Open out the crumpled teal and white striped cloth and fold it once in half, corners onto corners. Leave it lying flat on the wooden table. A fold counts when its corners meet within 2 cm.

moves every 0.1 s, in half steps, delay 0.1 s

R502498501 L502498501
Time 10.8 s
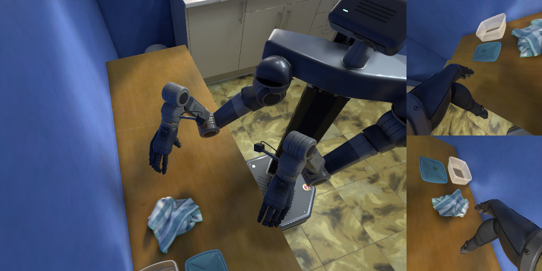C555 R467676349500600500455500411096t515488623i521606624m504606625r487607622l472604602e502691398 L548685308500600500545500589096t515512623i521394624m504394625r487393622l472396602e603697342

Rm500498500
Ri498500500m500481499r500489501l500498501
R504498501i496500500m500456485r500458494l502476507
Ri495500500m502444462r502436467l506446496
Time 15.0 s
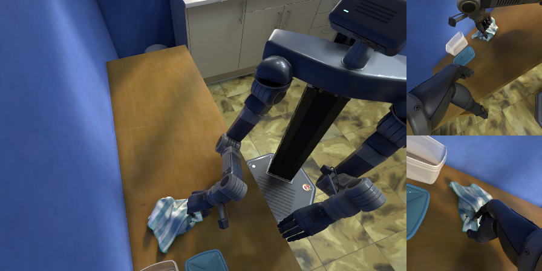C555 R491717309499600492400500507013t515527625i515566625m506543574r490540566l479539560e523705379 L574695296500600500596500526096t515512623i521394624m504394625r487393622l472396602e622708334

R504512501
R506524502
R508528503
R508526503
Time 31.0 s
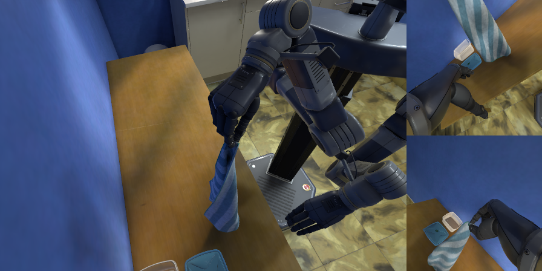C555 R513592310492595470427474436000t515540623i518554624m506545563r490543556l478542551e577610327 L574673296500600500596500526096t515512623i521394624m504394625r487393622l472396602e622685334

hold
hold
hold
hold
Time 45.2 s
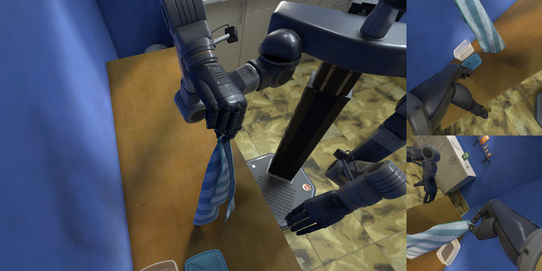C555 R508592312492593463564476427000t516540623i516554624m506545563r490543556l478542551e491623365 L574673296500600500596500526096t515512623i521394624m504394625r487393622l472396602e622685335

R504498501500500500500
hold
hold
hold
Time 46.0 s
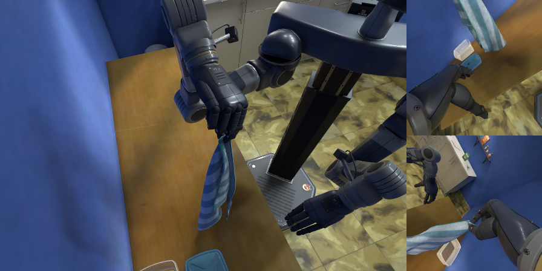C555 R508592312492593463564476427000t516540623i516554624m506545563r490543556l478542551e491623365 L574673296500600500596500526096t515512623i521394624m504394625r487393622l472396602e622685334

hold
hold
hold
Li499500500m500513500r500505501
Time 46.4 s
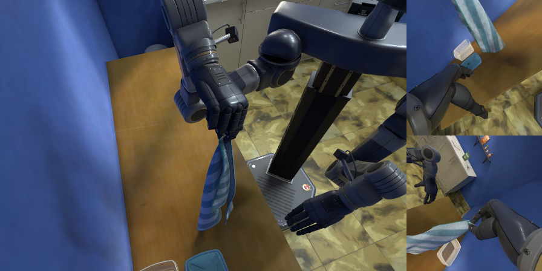C555 R508592312492593463564476427000t516540623i516554624m506545563r490543556l478542551e491623365 L574673296500600500596500526096t515512623i521394624m504394625r487393622l472396602e622685334

Li496500500m500539491r500528499l501515506
Li495500500m501557468r501560478l505546502
Li495500500m502547453r502560452l507564478
Lm502524459r504536447l506548454
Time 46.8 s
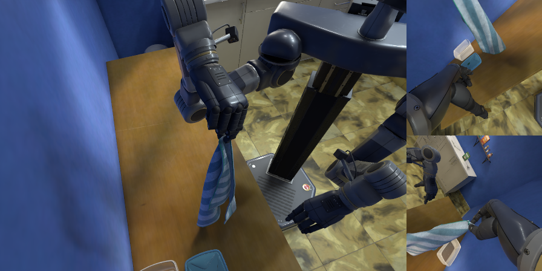C555 R508592312492593463564476427000t516540623i516554624m506545563r490543556l478542551e491623365 L574673296500600500596500526078t515512623i517395624m505443606r486439612l474427609e622685334

Ll503521458
Ll500500478
Ll501500496
Ll501500498
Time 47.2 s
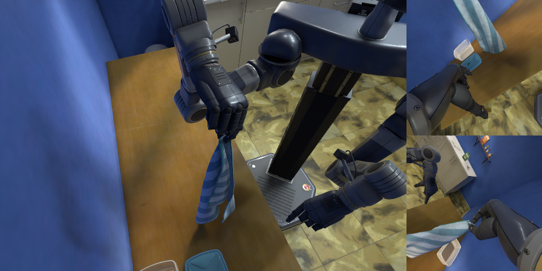C555 R508592312492593463564476427000t516540623i516554624m506545563r490543556l478542551e491623365 L574673296500600500596500526072t515512623i515395624m506456575r490460567l478461563e622685334

Ll501500498
Ll500499497
hold
hold
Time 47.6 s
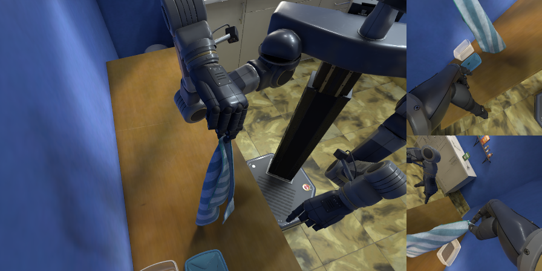C555 R508592312492593463564476427000t516540623i516554624m506545563r490543556l478542551e491623365 L574673296500600500596500526072t515512623i515395624m506456575r490460567l479461560e622685334

hold
hold
hold
hold
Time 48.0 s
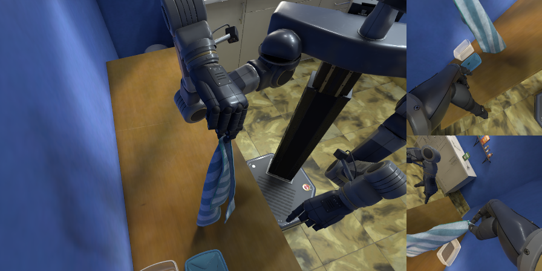C555 R508592312492593463564476427000t516540623i516554624m506545563r490543556l478542551e491623365 L574673296500600500596500526072t515512623i515395624m506456575r490460567l479461560e622685334

hold
hold
hold
hold
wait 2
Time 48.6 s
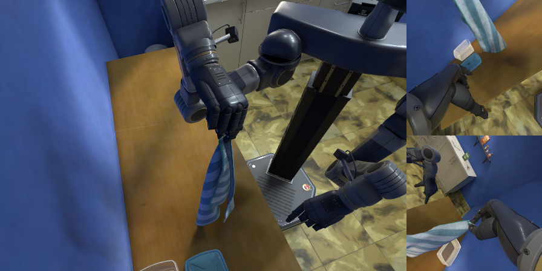C555 R508592312492593463564476427000t516540623i516554624m506545563r490543556l478542551e491623365 L574673296500600500596500526072t515512623i515395624m506456575r490460567l479461560e622685334

hold
hold
hold
hold
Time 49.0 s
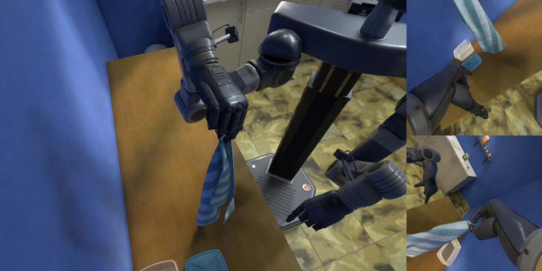C555 R508592312492593463564476427000t516540623i516554624m506545563r490543556l478542551e491623365 L574673296500600500596500526072t515512623i515395624m506456575r490460567l479461560e622685334

hold
hold
hold
hold
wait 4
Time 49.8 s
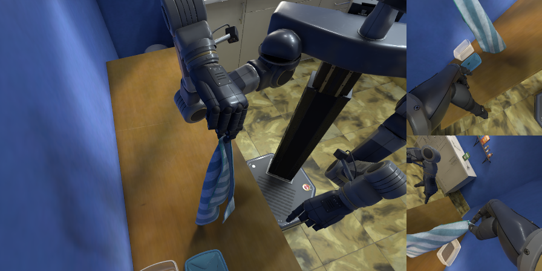C555 R508592312492593463564476427000t516540623i516554624m506545563r490543556l478542551e491623365 L574673296500600500596500526072t515512623i515395624m506456575r490460567l479461560e622685334

hold
hold
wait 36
R496508509e490506522 L496504502500498500500t500497501i500502501
R486520517499502502500e481516545 L488510504500494500500t500496501i500510502
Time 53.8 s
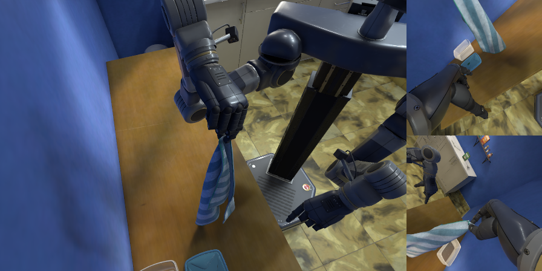C555 R508592312492593463564476427000t516540623i516554624m506545563r490543556l478542551e490623367 L573673296500600500596500527072t515512623i515395624m506456575r490460567l479461560e622685335

R472540530499504502500e476528566 L478516507500490500500t500489501
R463558543502506501500e474542594 L469522510499486502500t500488501i500511501
R457566548500508500500e481548606 L462526510499482502500t500488500i500511500
R456566547500510500500e490542610 L460526509500480500500t500489500i500510500
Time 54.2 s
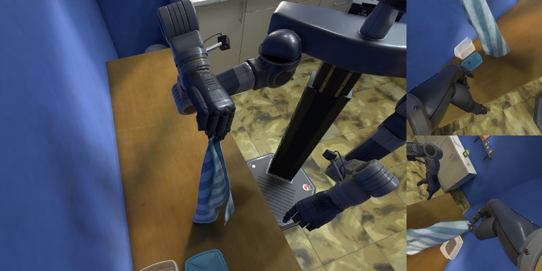C555 R502601318490593464562477425000t516540623i516554624m506545563r490543556l478542551e486629380 L568676297500600500594500534056t515502625i515405626m506456575r490460567l479461560e623686337

R455566544503512499500e499534615 L459528506500482500500t500489500i500510500
R455566544504514498500e508530605 L458532505499484502500i500505500m500500499r500499499l500500499
R454568546505516496500e517540582 L458532505499484502500t500498500i500501500l501500500
R456568547505518496500e524552557 L459532503500484500500t500497500i500504500
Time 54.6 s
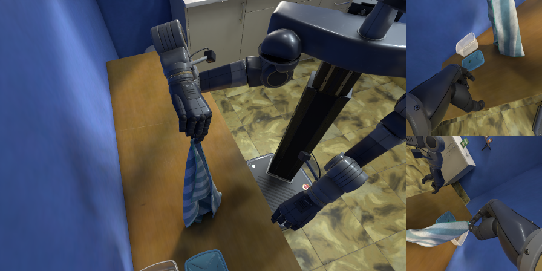C555 R490618330487594467553478418000t516540623i516554624m506545563r490543556l478542551e486640409 L557684299500600500588500548037t515489625i515418626m506456574r490460566l479461559e624688342

R456566547505520496500e527552545 L457534502500484500500
R456564547507520497500e528544541 L456534504499484502500t500493500i500508500
R454566549506518499500e532546539 L458532505499484502500t500491500
R454566549506518499500e534544535 L458532505499486502500t500493500i500506500
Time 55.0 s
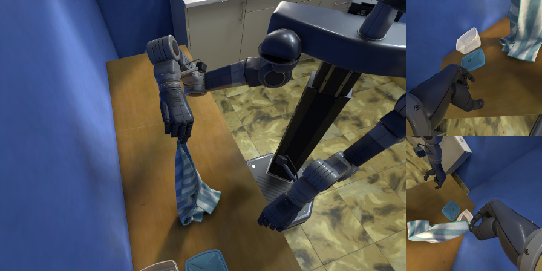C555 R481631339486595472541480411000t516540623i516554624m506545563r490543556l478542551e491648417 L548691299500600500582499557032t515486625i515422626m506456574r490459566l479461560e623687343

R457562545507518497500e531538529 L459532503499486502500t500497500i500506500
R462558542507518497500e529532525 L462528506499486502500t500496500i500506500
R470544533504514498500 L473520504499490502500t500496500
R483526522503508499500 L483514503500494500500t500495500m500500501
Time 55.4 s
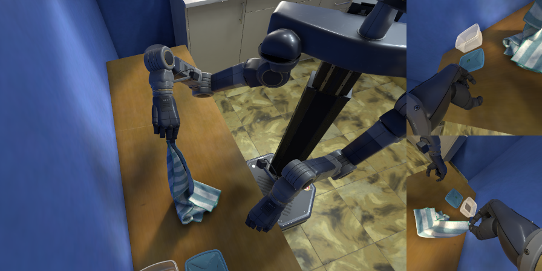C555 R470646349485596478528483405000t516540623i516554624m506545563r490543556l478542551e499658424 L539698300500600500575500566022t515480625i515429626m506457574r490459566l479461560e620686344

R495510511 L493506503t500496499i500505499m499500500
Lt500498500i500501500m500500501
R502498501 L503498499499500502500
hold
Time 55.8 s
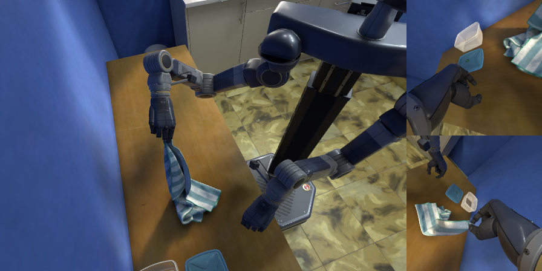C555 R467650352484597480524484404000t516540623i516554624m506545563r490543556l478542551e501660425 L536700300500600500573500568014t516474624i515433625m506457574r490459566l479461560e619686344

hold
hold
R504498501
hold
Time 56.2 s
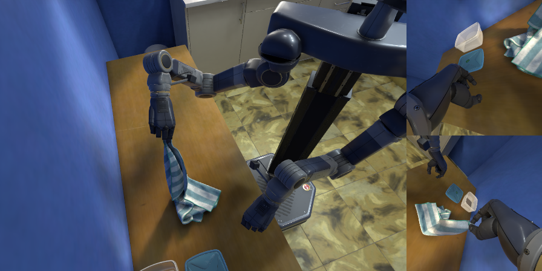C555 R467650352484597480525484404000t516540623i516554624m506545563r490543556l478542551e501659425 L536700300500600500573500568015t516475625i515432626m506457575r490459566l479461560e619686344

hold
hold
hold
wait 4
L496500502503494502500
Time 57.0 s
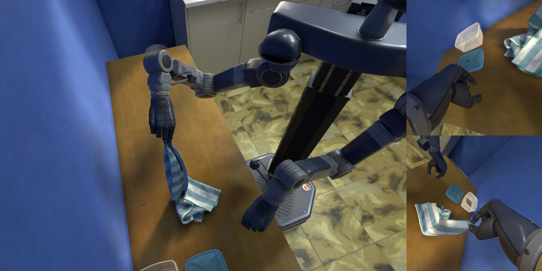C555 R467650352484597480525484404000t516540623i516554624m506545563r490543556l478542551e501660425 L536700300500600500573500568015t516475625i515432626m506457575r490459566l479461560e619686344

L488502507506488502500t500501500i500499500
L478506511509482504500
L469508513513476506500t500502500i500498500
L464508514515470506500
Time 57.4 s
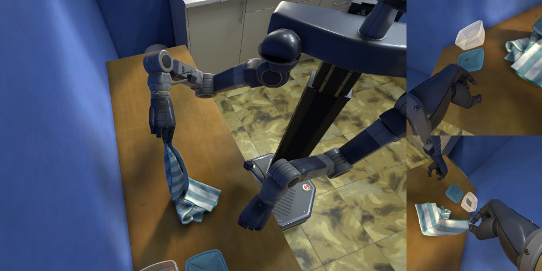C555 R467650352484597480525484404000t516540623i516554624m506545563r490543556l478542551e501660425 L532702302497600506565498576016t515475625i515431626m506457575r490459566l479461560e617685345

L463508516515468506500t500502500i500498500
L462510517514470507500
L462510517514470507500t500502500i500498500
L463508518515468506500
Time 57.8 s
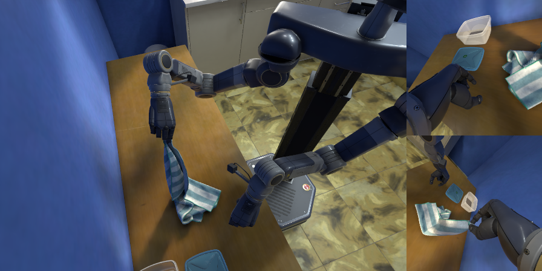C555 R467650352484597480524484404000t516540623i516554624m506545563r490543556l478542551e501660425 L522704306490598516546490588019t515477625i516429626m506457575r490459566l479461560e610681346

L464508517515468506500t500502500i500498500
L464508517517468507500
L464508517516468509500t500502500
L463508518514470507500
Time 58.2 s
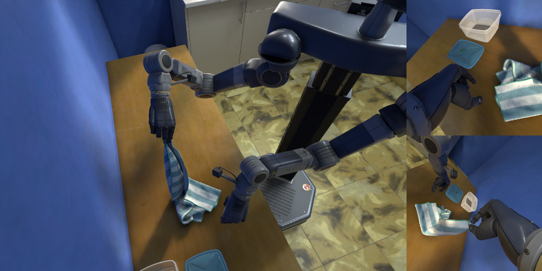C555 R467650352484597480524484404000t516540623i516554624m506545563r490543556l478542551e501660425 L512706310479594526521479595022t515479625i516427626m506457575r490459566l479461560e601674348

L462510520514470505500i500499500
L464522521511476505500
L468534522508484506500
L476534517505490503500
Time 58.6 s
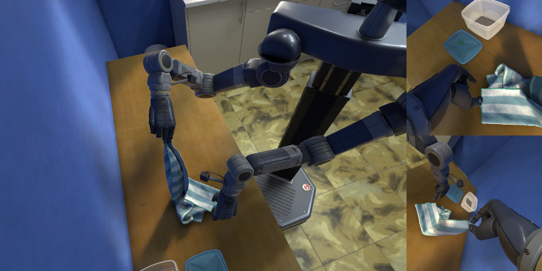C555 R467650352484597480524484404000t516540623i516554624m506545563r490543556l478542551e501660425 L504710315471591529505471596024t515480625i516426626m506457575r490459566l479461560e596669348

L484526513
L493514507
hold
hold
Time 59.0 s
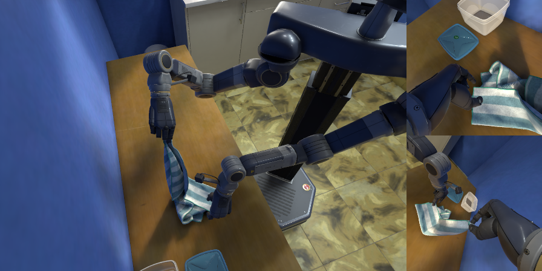C555 R467650352484597480525484404000t516540623i516554624m506545563r490543556l478542551e501660425 L501715317470591530503470595024t515480625i516426626m506457575r490459566l479461560e594666348

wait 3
L506512495
L507526490
L507532490
L505528493t500499500i500502500
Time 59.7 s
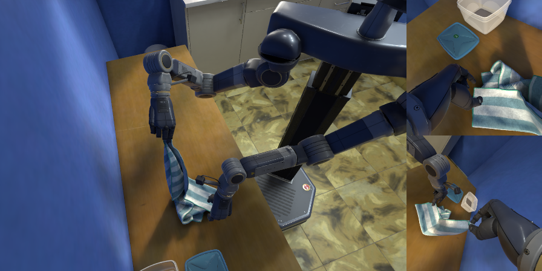C555 R467650352484597480525484404000t516540623i516554624m506545563r490543556l478542551e501660425 L501718316470591530503470595024t515480625i516426626m506457575r490459566l479461560e594667347

L503518499t500494499i500507499m500500499l500500499
L502506504t500496500i499505500l499500500
L503502507t500495500i499505500
L503500507t500496500i500505500
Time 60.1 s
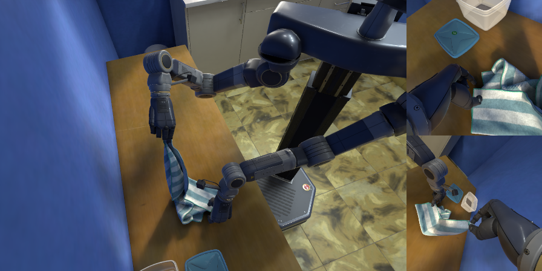C555 R467650352484597480525484404000t516540623i516554624m506545563r490543556l478542551e501660425 L501723315470591530503470595017t515476624i516431625m506457574r490459566l479461559e594667347

L503500507t500496500i500506500l501500500
L501500506t500496500l501500500
Lt500499500i500503500
Lt500494499i501507498m500500499r500500499l500500499
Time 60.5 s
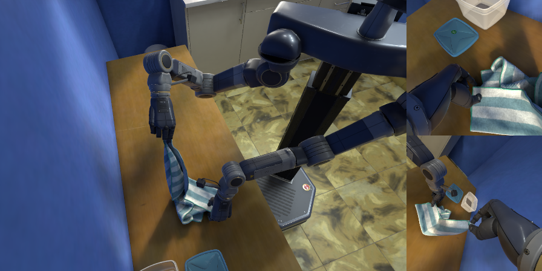C555 R467650352484597480525484404000t516540623i516554624m506545563r490543556l478542551e501660425 L501723316470591530503470595010t515472624i515437626m506457574r490459566l479461560e594667347

Lt501488497i502512496m500500497r500500497l500500497
L504498501t501481494i503519493
L503498502t502476490i504522490m500500497r500500497
Lm500500497r500500497l501499498
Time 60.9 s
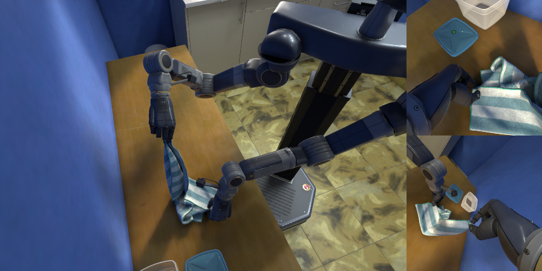C555 R467650352484597480525484404000t516540623i516554624m506545563r490543556l478542551e501660425 L501723316470591530503470595000t516463622i517447623m506457571r490459563l479461557e594667347

Lt502479491i504518491m500500497l501499498
Lm500500497r500500497l501499498
Lt502479491i504520491m500500497r500500497l500500498
L504500501t502478491m500500497l500500498
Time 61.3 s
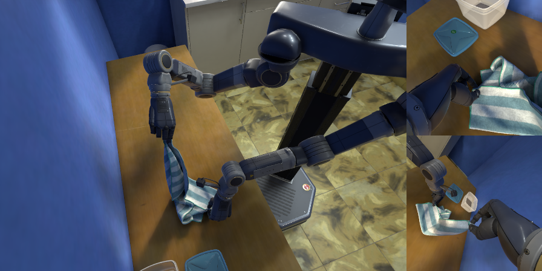C555 R467650352484597480525484404000t516540623i516554624m506545563r490543556l478542551e501660425 L501723316470591530503470595000t516462622i517448623m507456568r490459560l479460555e594667347

Lm500500497r500499497l500500498
Lt502476490i504521490m500500497l500499498
Li504521489m500499498
Lt502475489r499499499l500499499
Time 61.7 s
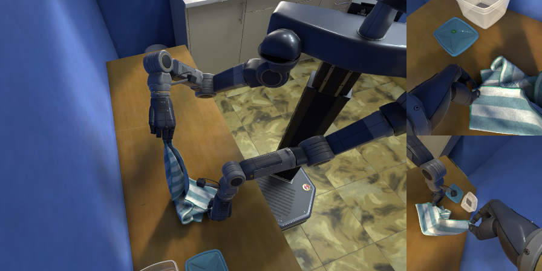C555 R467650352484597480525484404000t516540623i516554624m506545563r490543556l478542551e501660425 L501724316470591530503470595000t516463623i517449623m507456564r490459557l479460552e595667347

Li504522489m500499499
Lr499499499
Lr500499499
Lt502474489
Li504522488
L504496501
Lt502473488
Li504523488
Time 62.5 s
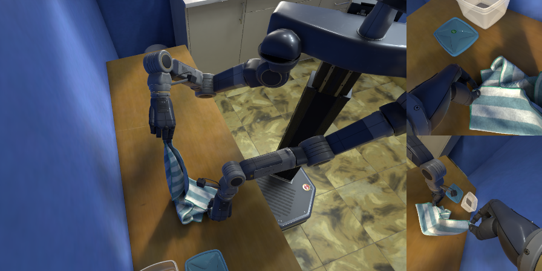C555 R467650352484597480525484404000t516540623i516554624m506545563r490543556l478542551e501660425 L501723316470591530503470595000t516463624i517449624m507455563r490457556l478459551e595667347

hold
hold
R501496503501502496500 L503484499497502501500
R497496505504502491500 L501464498494506501500
R492494509508502481500 L498440496490512500500
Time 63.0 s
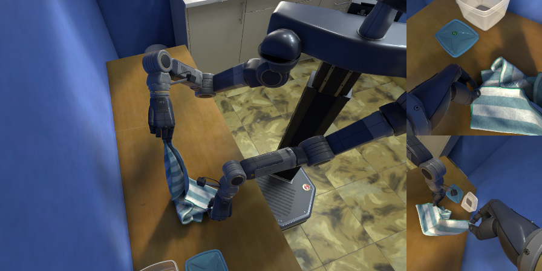C555 R467650353488597481523484404000t516540623i516554624m506545563r490543556l478542551e500658425 L501720316470591528505472596000t516463624i517449624m507455563r490457556l478459551e595668348

R488492511513504475500 L495418494487516501500
R484490513512504472500e474456502 L491404492484518501500
R483490515511506474500e478450511 L490402490482518502500
R475488522506510480500e487462513 L490402490483522503500
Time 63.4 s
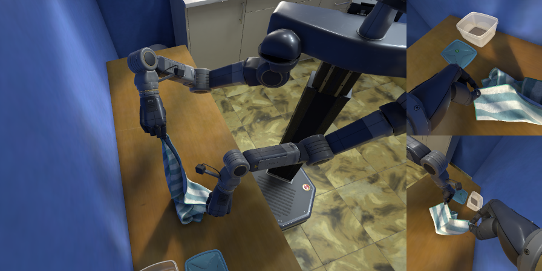C555 R464649355506599489518488402000t516540623i516554624m506545563r490543556l478542551e496652425 L500703314472593522516481597000t517463624i517449624m507455563r490457556l478459551e594667348

R471486528501514488500 L492402487485526504500
R466486535498516496500 L489404480484528506500
R463486540495518504500 L489406478483530508500
R465484541493520507500 L487406477483530508500e482474488
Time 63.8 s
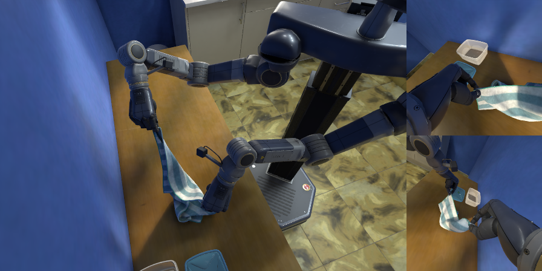C555 R457646362512599488506487401000t515540623i516554624m506545563r490543556l478542551e494647427 L497682310473595516536495593000t517463624i517449624m507455563r490457556l478459551e592663346

R466484542491522506500 L486406478485530507500
R462486544491522506500 L484408477485530507500
R459488545493524507500 L485414475485530507500
R457488548494528508500 L486422474488528504500
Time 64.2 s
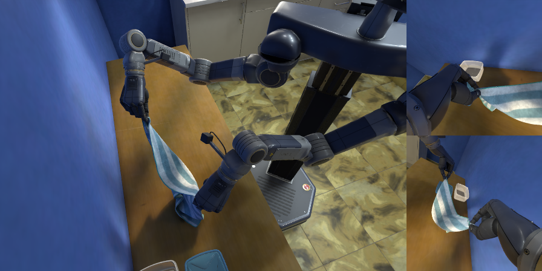C555 R448643371505598480490481402000t515540623i516554624m506545563r490543556l478542551e497647432 L493661305471595511556508582000t517463624i517449624m507455563r490457556l478459551e588657342

R455488552496532509500 L484428474491528503500
R453490550496534509500 L482432473491526503500
R457494545495530507500 L484438477491522503500
R469496535497522505500 L488452482493518503500
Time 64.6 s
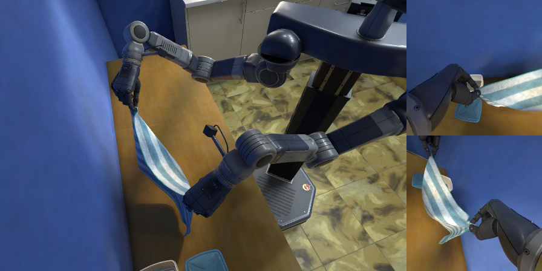C555 R436641382494597477469476408000t515541623i516554624m506545563r490543556l478542551e499647436 L488646298471595509572515568000t517463624i517449624m507455563r490457556l478459551e583646336

R484496520497514505500 L495470487496512502500
R493496510499508504500 L500486493
R501496503
hold
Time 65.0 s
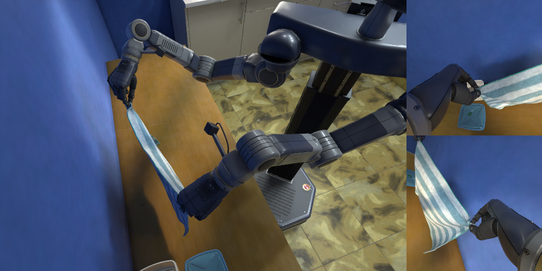C555 R432641386489597476461474412000t515541623i516554624m506545563r490543556l478542551e501648438 L486640296471595509576517562000t517463624i517449624m507455563r490457556l478459551e582640332

L503498502
hold
hold
hold
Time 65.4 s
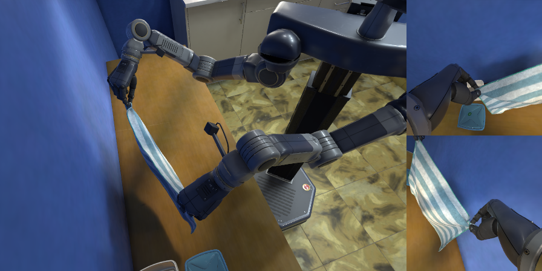C555 R432641386489597476461474412000t515541623i516554624m506545563r490543556l478542551e501648438 L486640296471595509576518562000t517463624i517449624m507455563r490457556l478459551e582640332

hold
hold
hold
hold
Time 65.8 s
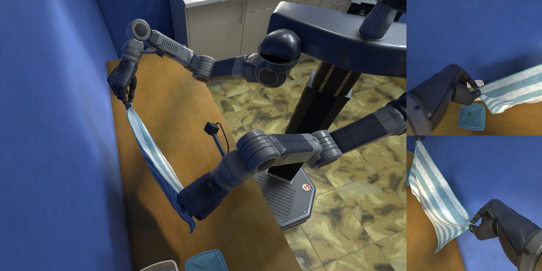C555 R432641386489597476461474412000t515541623i516554624m506545563r490543556l478542551e501648438 L486640296471595509576518562000t517463624i517449624m507455563r490457556l478459551e582640332

hold
hold
hold
hold
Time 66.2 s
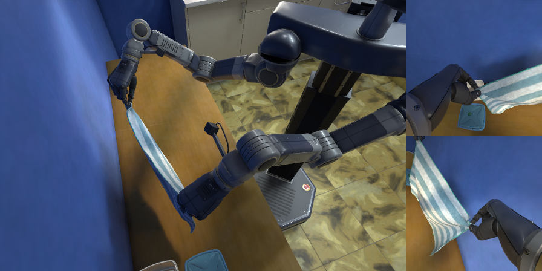C555 R432641386489597476461474412000t515541623i516554624m506545563r490543556l478542551e501648438 L486640296471595509576518562000t517463624i517449624m507455563r490457556l478459551e582640332

hold
hold
hold
hold
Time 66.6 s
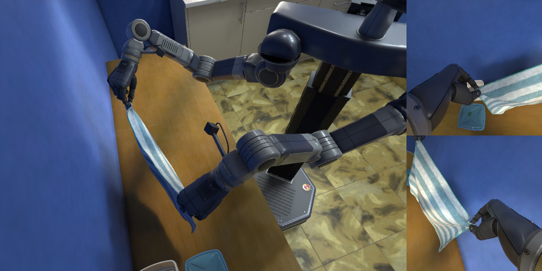C555 R432641386489597476461474412000t515541623i516554624m506545563r490543556l478542551e501648438 L486640296471595509576518562000t517463624i517449624m507455563r490457556l478459551e582640332

hold
hold
hold
hold
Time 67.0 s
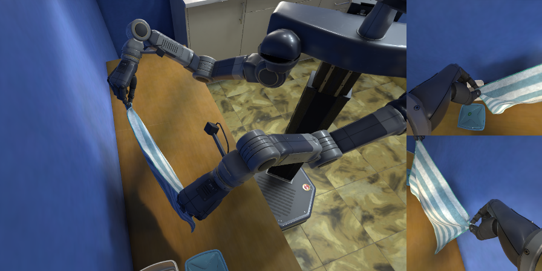C555 R432641386489597476461474412000t515541623i516554624m506545563r490543556l478542551e501648438 L486640296471595509576518562000t517463624i517449624m507455563r490457556l478459551e582640332

hold
hold
hold
hold
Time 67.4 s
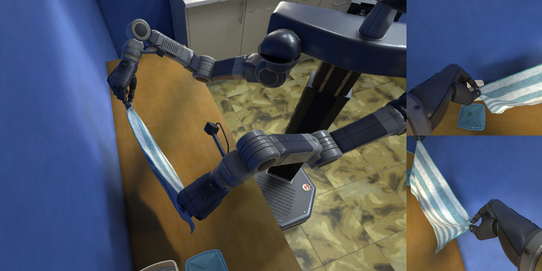C555 R432641386489597476461474412000t515541623i516554624m506545563r490543556l478542551e501648438 L486640296471595509576518562000t517463624i517449624m507455563r490457556l478459551e582640332

hold
hold
hold
hold
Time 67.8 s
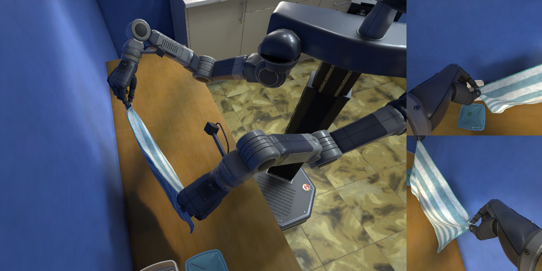C555 R432641386489597476461474412000t515541623i516554624m506545563r490543556l478542551e501648438 L486640296471595509576518562000t517463624i517449624m507455563r490457556l478459551e582640332

hold
hold
hold
hold
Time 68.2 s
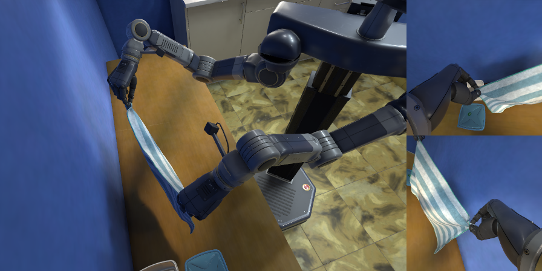C555 R432641386489597476461474412000t515541623i516554624m506545563r490543556l478542551e501648438 L486640296471595509576518562000t517463624i517449624m507455563r490457556l478459551e582640332

hold
hold
hold
hold
